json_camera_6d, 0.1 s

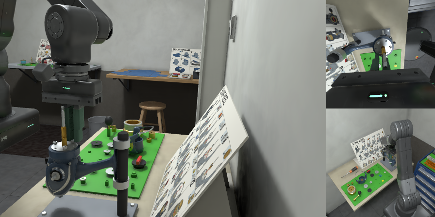R -190 57 585, -5 97 25, -98 -9 16, 8. Base. Camera 373, 5 -97 -25
{"arm": {"position": [-0.190, 0.057, 0.585], "rotation": [-0.175, 0.236, -0.956, -0.983, -0.087, 0.159], "gripper": 0.008}, "base": [0.000, 0.000, 0.000]}

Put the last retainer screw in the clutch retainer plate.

{"arm": {"position": [-0.188, 0.058, 0.584], "rotation": [-0.568, 0.179, -0.803, -0.821, -0.179, 0.542], "gripper": 0.006}, "base": [0.000, 0.000, 0.000]}
